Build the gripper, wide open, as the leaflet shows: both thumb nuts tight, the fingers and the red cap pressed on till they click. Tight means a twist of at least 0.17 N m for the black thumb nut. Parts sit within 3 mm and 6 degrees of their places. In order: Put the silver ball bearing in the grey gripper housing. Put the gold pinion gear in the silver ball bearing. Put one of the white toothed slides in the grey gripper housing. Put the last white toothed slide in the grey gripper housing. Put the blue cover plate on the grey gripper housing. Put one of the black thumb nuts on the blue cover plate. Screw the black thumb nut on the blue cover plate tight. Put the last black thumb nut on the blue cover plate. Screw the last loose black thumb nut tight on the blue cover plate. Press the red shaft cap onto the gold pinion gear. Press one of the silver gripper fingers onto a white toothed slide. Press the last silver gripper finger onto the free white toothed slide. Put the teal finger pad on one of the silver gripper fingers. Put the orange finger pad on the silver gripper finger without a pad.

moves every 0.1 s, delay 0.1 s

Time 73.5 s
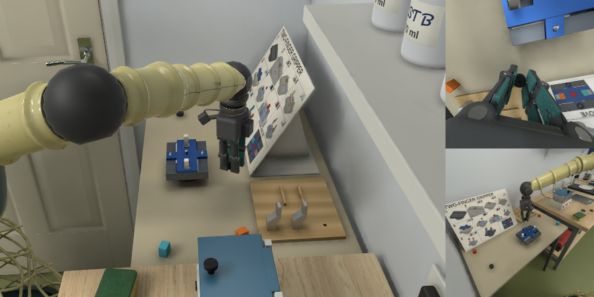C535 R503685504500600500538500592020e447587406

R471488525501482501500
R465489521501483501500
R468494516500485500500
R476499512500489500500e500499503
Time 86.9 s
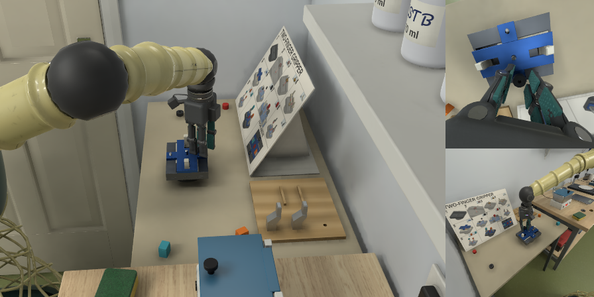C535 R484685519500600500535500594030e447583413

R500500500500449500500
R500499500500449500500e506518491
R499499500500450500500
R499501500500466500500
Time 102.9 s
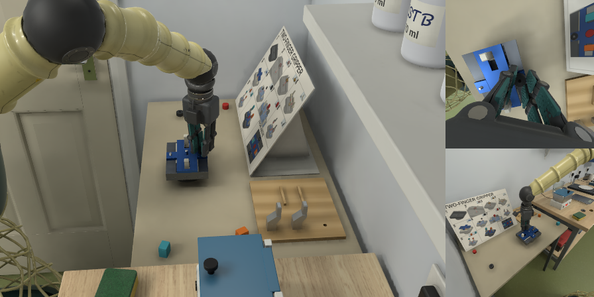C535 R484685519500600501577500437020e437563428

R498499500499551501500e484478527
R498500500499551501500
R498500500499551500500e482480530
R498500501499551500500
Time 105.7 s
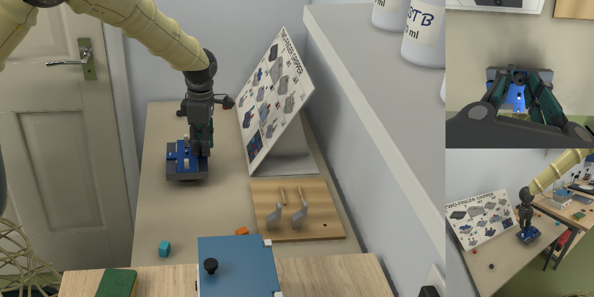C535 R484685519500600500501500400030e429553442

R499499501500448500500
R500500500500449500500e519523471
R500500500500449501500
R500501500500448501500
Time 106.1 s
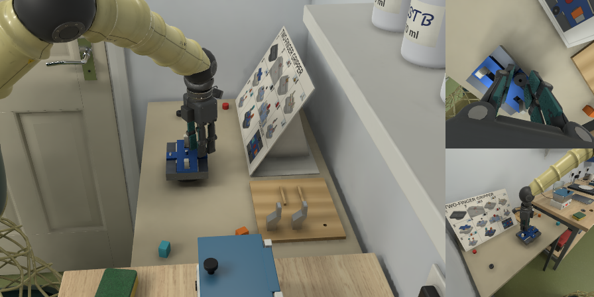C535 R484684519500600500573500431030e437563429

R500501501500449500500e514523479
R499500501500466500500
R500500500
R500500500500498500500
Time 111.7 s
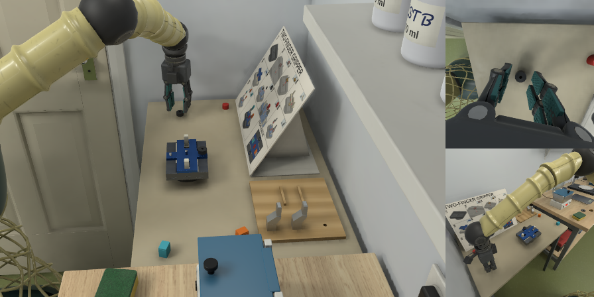C535 R463695594501600500598499479042e441585488

hold
R500500500
hold
R501500499
hold
R500500500
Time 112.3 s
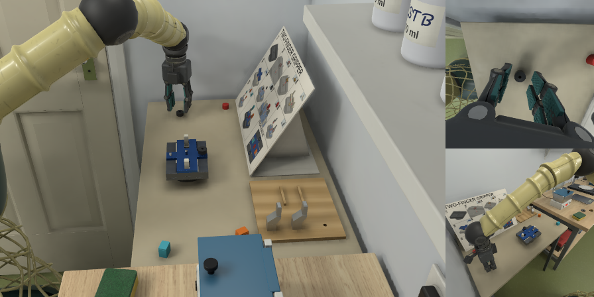C535 R463695594501600500598500479042e441585488

hold
R499501500500501500500
R500501500500504500500
R500502500500507500500
R499503500500509500500
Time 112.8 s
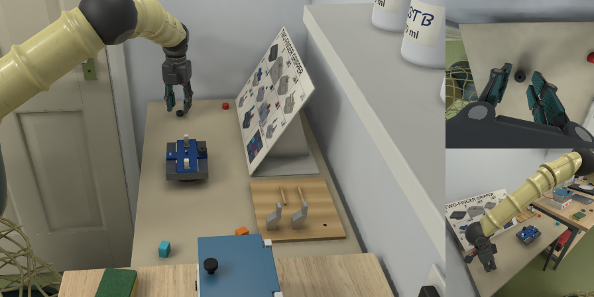C535 R463696594501600500596500473042e440584488

R499505499500509500500
R500506499500508500500
R500508499500506500500
R499510500
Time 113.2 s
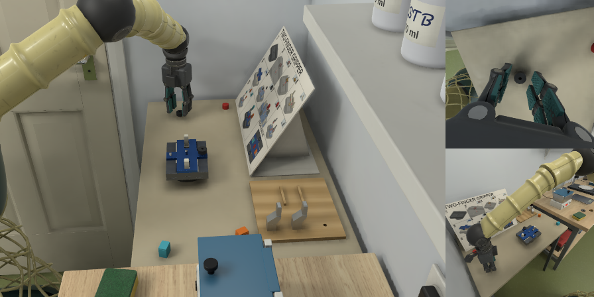C535 R463698594501600500593500462042e440584490

R498509500
hold
hold
R500499500500500500460
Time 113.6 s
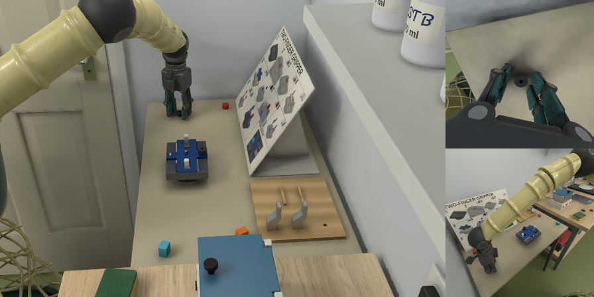C535 R463701594501600500592500461042e440585491

R500500500500500500460
R500500500500500500460
hold
hold
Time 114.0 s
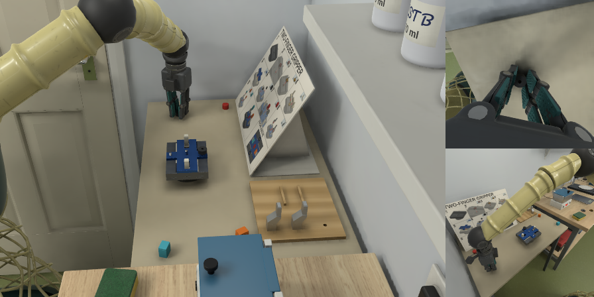C535 R463701594500600500592500461020e440585491

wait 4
R499495499
R498491496500498500500
R494488488500493500500
R490486479500487500500e504488476
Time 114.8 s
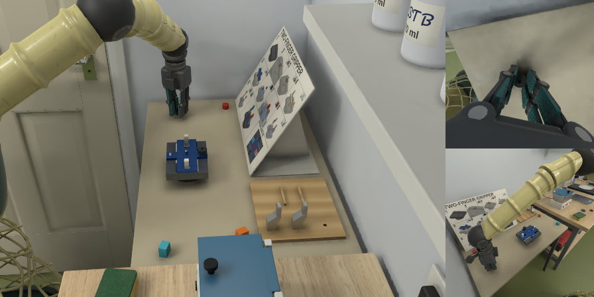C535 R462698592501600500593499464020e439582488

R486483469500481500500e506485464
R483481461500476501500
R484479455500473501500
R487478453499472501500e506487447
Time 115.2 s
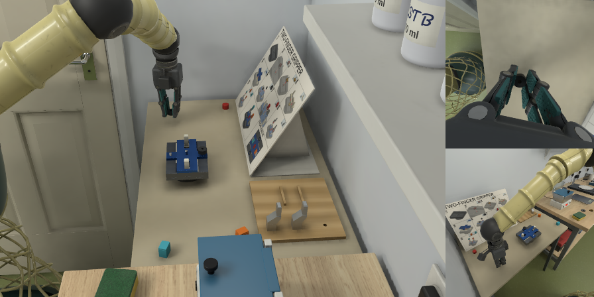C535 R456691577501600501600499494020e441574469

R491480451499472501500e507492445
R494482450499470501500e507496443
R498485449499469500500e506500443
R502488449499469500500e505505442
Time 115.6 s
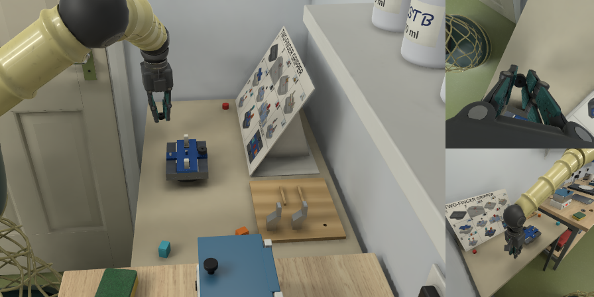C535 R452682556500600501593499538020e444572444

R508490448499470501500e505509441
R514493447499470501500e503512441
R517496449499470500500e502515444
R517498453499472500500e500517449
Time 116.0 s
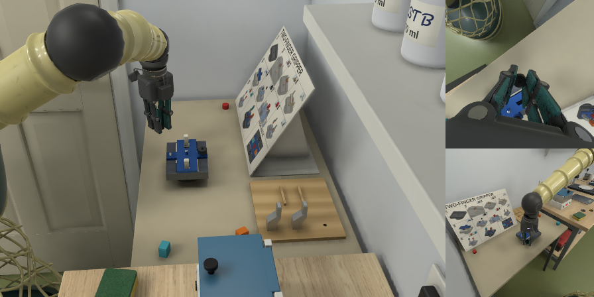C535 R456678533500600501566499576020e445577418

R515500463499477500500e499515461
R512504472499483500500e500513472
R508507485499491500500
R503509496
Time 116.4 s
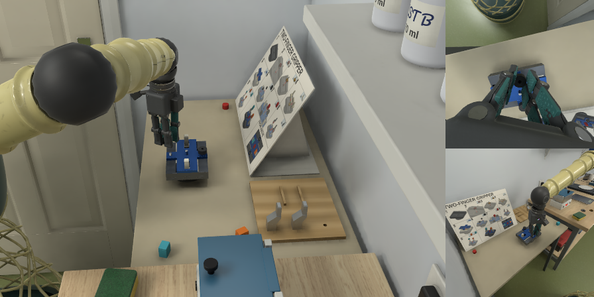C535 R462679518500600501539499592020e445582405

R500507501499499500500
R500502501
hold
hold
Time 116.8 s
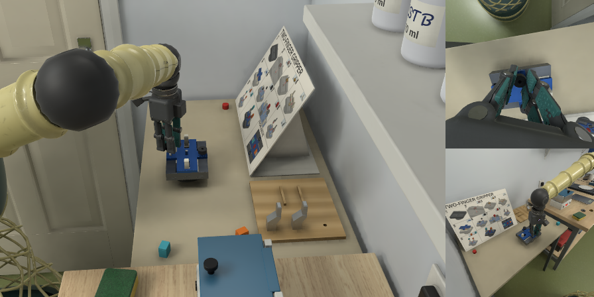C535 R462681518499600500538500593020e445583406

hold
hold
hold
R499500501
hold
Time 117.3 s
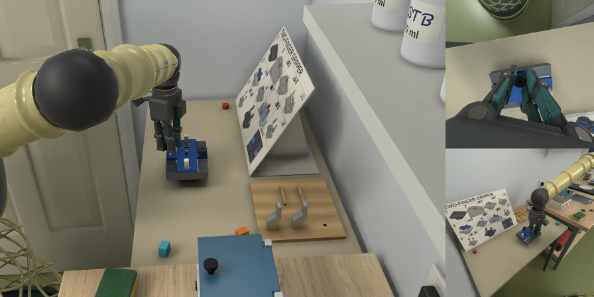C535 R462681518499600500538500593020e445583406

hold
hold
R501500500
R501502500
hold
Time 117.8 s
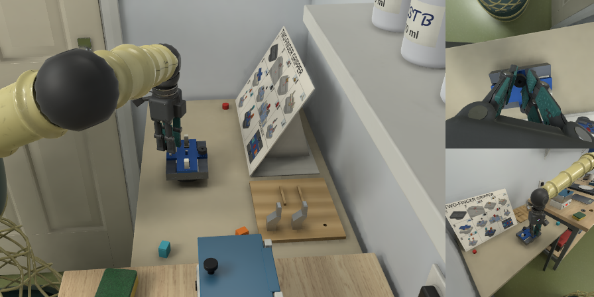C535 R462682518499600500538500593020e445583406

R500502501
hold
hold
hold
R500501500
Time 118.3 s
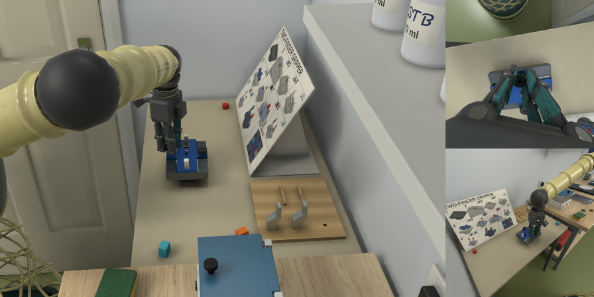C535 R462682518499600500538500593020e445583406

R500503500
R500504500
R500504500
R500504500
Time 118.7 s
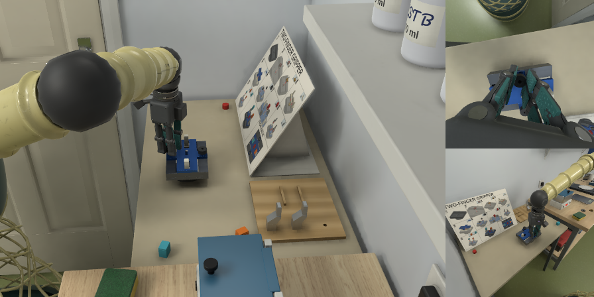C535 R462684518499600500538500593020e446584406

R500503500500504500500
R500502500501522500500e497495502
R500500500501541500500
R500500500500550500500e492482509
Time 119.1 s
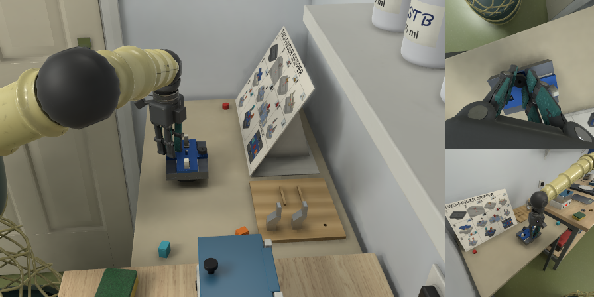C535 R462685518499600501566500575020e444580408

R500500501500551500500
R500500501500551500500e490479513
R500500501499552500500
R500500500500551500500e488477515
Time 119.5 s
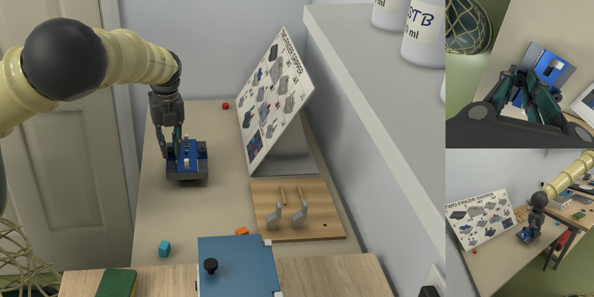C535 R462685518500600501599500516020e441574412

R500500500500551500500e488478516
R500500500499551500500
R500500500499551500500e484476522
R500500500499551500500
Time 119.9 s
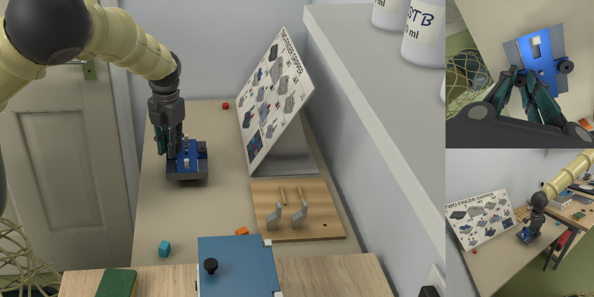C535 R462685518501600501574500433020e434560421

R500500500500551500500e482475525
R500500500500551500500
R500500501500551500500e480477530
R499500501499551500500
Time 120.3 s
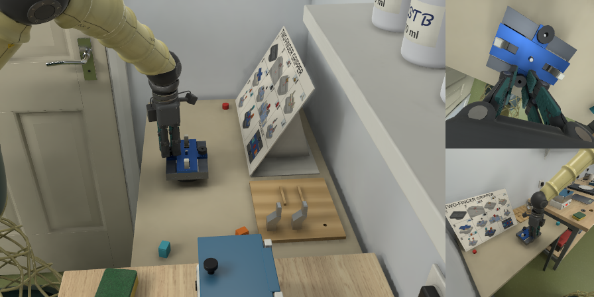C535 R462685518501600500515500401020e427552430

R499500501500551500500e477479533
R499500501499551500500
R500500501499551500500e477483536
R500500501499551500500
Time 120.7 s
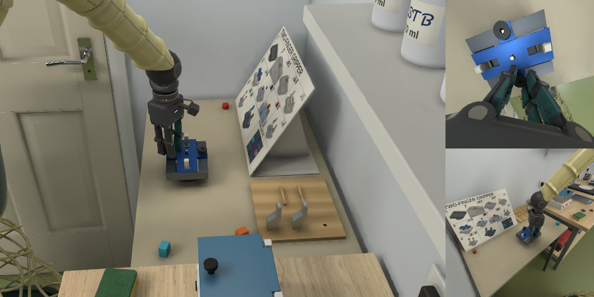C535 R462685518500600500433500426020e415541448

R500500500499551500500
R500500500499551500500e476489536
R500500500499548500500
R500499500499529500500
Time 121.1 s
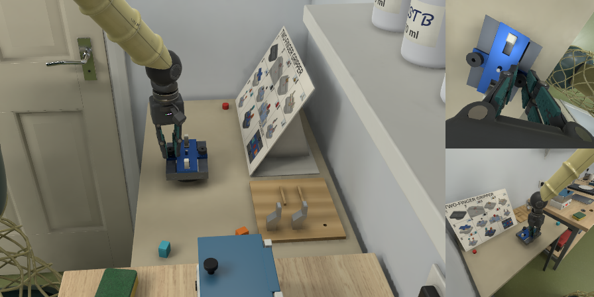C535 R463685518500600500401500485020e407537460

R500499500499509500500
hold
hold
R500499500500500500514
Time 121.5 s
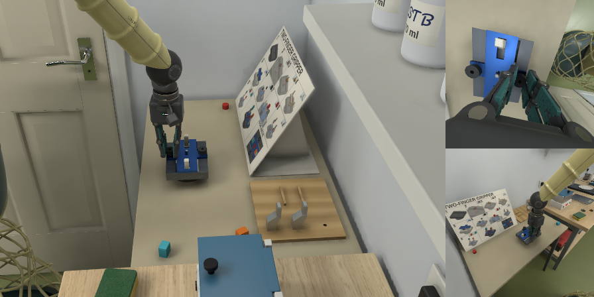C535 R463685518500600499400500502020e404536466

R500499500500500500510
hold
hold
R499500501500488500500
